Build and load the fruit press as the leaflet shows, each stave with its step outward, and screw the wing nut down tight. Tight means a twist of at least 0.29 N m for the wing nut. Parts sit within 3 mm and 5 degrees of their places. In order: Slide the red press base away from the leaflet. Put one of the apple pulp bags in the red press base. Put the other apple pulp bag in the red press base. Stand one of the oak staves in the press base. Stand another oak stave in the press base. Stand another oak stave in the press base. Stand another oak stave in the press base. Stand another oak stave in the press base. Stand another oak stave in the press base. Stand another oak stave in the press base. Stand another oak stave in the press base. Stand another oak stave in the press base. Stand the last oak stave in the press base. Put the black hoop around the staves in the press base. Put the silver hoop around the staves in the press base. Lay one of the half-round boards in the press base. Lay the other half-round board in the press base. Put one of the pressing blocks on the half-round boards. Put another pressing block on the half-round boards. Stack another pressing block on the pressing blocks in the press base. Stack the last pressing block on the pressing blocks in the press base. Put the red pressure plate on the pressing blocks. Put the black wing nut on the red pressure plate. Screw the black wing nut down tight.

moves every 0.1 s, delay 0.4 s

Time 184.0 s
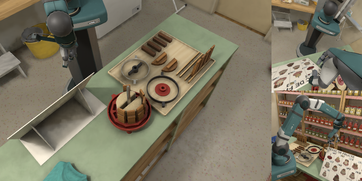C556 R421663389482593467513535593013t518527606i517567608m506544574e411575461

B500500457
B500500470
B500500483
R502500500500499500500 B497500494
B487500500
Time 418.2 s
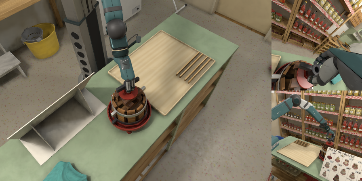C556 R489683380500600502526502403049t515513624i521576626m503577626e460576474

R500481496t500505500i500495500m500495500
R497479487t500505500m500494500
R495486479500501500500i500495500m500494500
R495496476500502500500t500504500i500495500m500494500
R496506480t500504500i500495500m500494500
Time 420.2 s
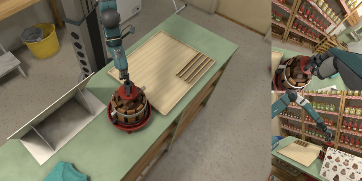C556 R487681392500600501527501404002t516536624i521555626m504551626e458568480

R498502458500502500500t500507497i499493498m500501500
R482502462500505500500t501513495i499490497m500498498
R468501474499506500500t501516494i499488496m500496498
R459500487499507500500t502515494i499490496m500496498
R458499504499506500500
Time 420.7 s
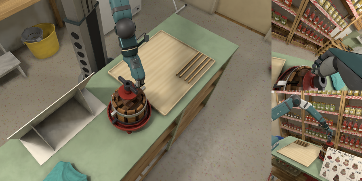C556 R498682377499600502530502405000t515542624i521554625m504549625e464581472

R463499519499505500500m501494498
R475500533500503500500m501496498
R489500541m500497498
R506501542501497500500
R522502536500494501500
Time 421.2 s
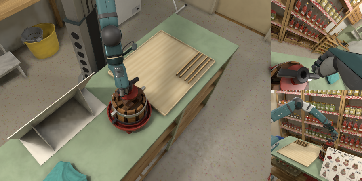C556 R480682373500600501520501402000t515544623i521552625m504548624e456579471

R533501523500493500500t502513495
R541500510501493500500t502511495i500491496
R542499495501494500500t502513495i500490496
R538499478501495500500i499490496
R527500465
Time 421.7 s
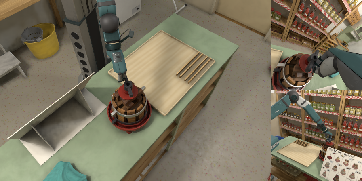C556 R484683391500600501525501403000t515544623i521552625m504548624e458569479

R512503459500500500500
R495504460499503500500
R479505466499505499500
R466504478500507499500
R459502493500507500500
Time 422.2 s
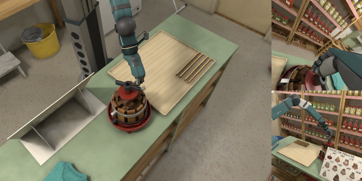C556 R499682379499600502532502405000t515544623i521552625m504546623e464579474

R459499510499506500500
R465497524499504500500m501495499
R477498535t502510496i500491496m501498499
R491500540t502512495i499490496m500497498
R508501539501497500500t502513495
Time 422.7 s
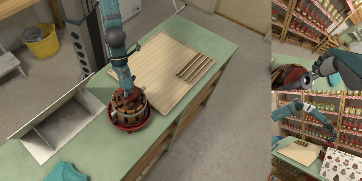C556 R484684371500600502522502402000t515544623i521552625m504548624e458582470

R524501533501495500500m500497498
R535501521501493500500t502510496i500491496m500498499
R541500506500492500500t502512495i500489496m501497499
R539501490500493500500i499489495
R534502475501496500500
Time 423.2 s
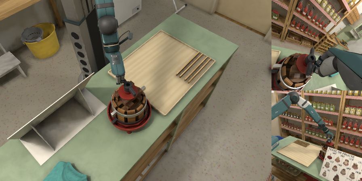C556 R482683389500600501523501403000t515545623i520553625m504548624e457570478

R522503465t502513494
R508504460500501500500
R491504462500504500500m500499499
R477504469500505500500
R470502480499506500500
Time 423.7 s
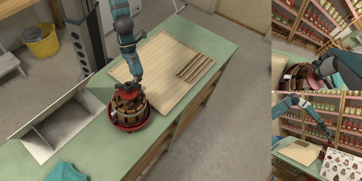C556 R499683383499600502532502405000t515544623i520552625m505546623e464577475

R471500493499505500500t502513495
R474500501499504500500
R479500505500503500500m500495498
R485500504500502500500
R492500503t501511496i500491497m500499499
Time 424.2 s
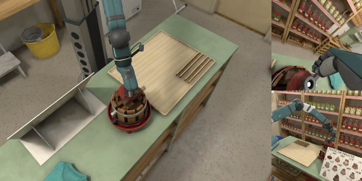C556 R489685370500600502524502403000t515544623i520552625m505547624e460585469

Ri500490496m500499498
Rt502513494i500489495m500498498
Ri499489495
Rt502512495
hold
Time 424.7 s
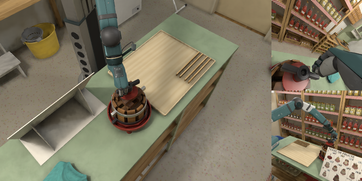C556 R483685372500600502522502402000t515545623i521553625m504548624e457582470

R498501502
R496501503500501500500
R493500505
R493500506
R494500507500501500500
R495500507
R497500505
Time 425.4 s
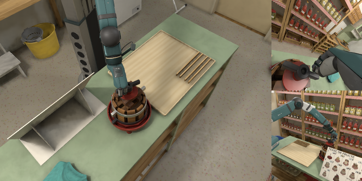C556 R482685373500600502521502402000t515546623i521553625m504548624e457581470

hold
hold
R499501504
R498501505
R497501506
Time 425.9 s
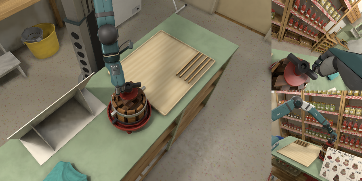C556 R480685375500600502520502402000t515548622i521554626m504548624e456579471

R497501507
hold
hold
hold
hold
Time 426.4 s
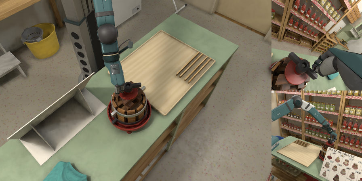C556 R479684376500600501520502402000t516549622i521555626m504548624e456578472

hold
R498501506
R497502507
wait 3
R499502505
hold
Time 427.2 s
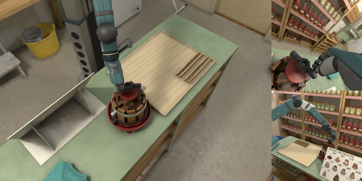C556 R479684376500600501520501402000t516551621i521556626m504548624e455577472

hold
R500500502
R501497499
R502491496
R503483494i499486495
R502472497t501501499i500493497m500504501
R500464504t500495501i500498499m500508502
R497461514t500477502i500515500m499519502
R496464522t500486502i500507500m500512502
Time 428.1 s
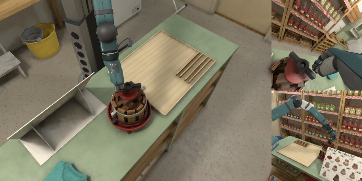C556 R479681375500600502520502402000t515548622i521555626m504546623e455577472

R494466531t500482501i500514500m500516500
R494468536t500495500i500503500m501505500
R494473531t500486500i500514500m500515500
R495481521t500477500i500522500m500521500
R497491509t500468500i500532500m500529501
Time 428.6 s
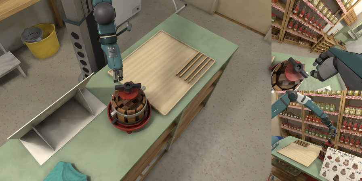C556 R478663383500600501520501402020t515530624i522565626m504564625e453563483

Rt500474500i500526499m500526500
R500500500t500484498
Rt500494499
hold
hold
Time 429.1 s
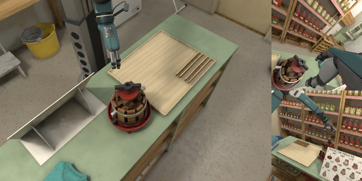C556 R476655392500600502520502402089t515495625i522600626m504597626e451555493

Rm500501500
hold
hold
hold
hold
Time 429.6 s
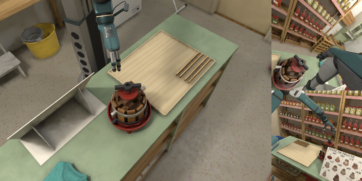C556 R476655393500600502520502402096t515490624i522604625m504604626e451555493

hold
hold
hold
hold
hold
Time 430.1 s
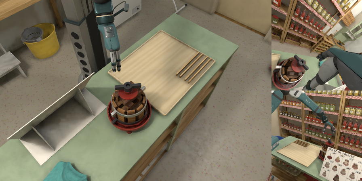C556 R476655393500600502520502402096t515490624i522604625m504604626e451555493

done
